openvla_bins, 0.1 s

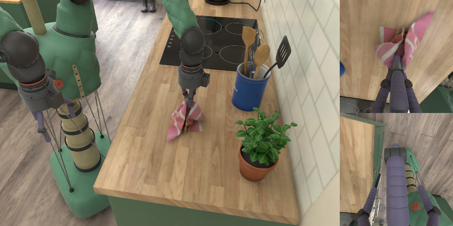R -329 35 752, 0 72 69, -81 40 -42, 102. L 69 -37 955, 1 73 68, -81 40 -42, 5. Camera 1648, 0 -72 -69

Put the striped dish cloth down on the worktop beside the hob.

128 128 128 128 128 128 255 131 134 139 130 128 127 0
